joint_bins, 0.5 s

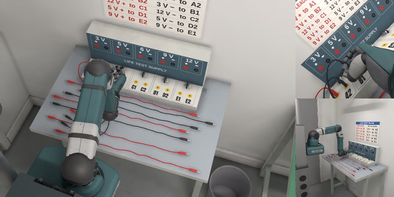R joints -13 73 105 -88 87, 653 177 117, 64 77 -2, 77 -64 4, 0, tips 14 37 105, 19 56 107, 6 45 62. Torso joints 706. Base. Camera -316 -374 1517, 52 20 -83, 36 -93 0

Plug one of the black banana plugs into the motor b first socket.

129 149 101 129 141 0 127 124 130 127 130 130 128 128 128 128 128 128 128
